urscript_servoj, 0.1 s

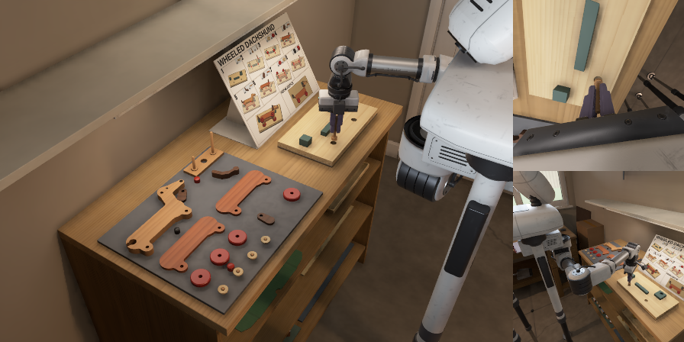R joints 98 98 -86 117 -81 90 -100, 575 -272 80, 0 0 -100, -87 -49 0, 7. Torso joints 620. Base. Camera 88 900 956, 42 -64 -64, -84 -54 -1
servoj([1.7161, 1.7026, -1.5055, 2.0467, -1.4221, 1.5669, -1.7517])
rq_move(239)
set_torso([0.620])
set_base([0.000, 0.000, 0.0000])

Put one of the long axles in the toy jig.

servoj([1.7133, 1.6991, -1.5124, 2.0491, -1.4297, 1.5620, -1.7475])
rq_move(254)
set_base([0.000, 0.000, -0.0001])
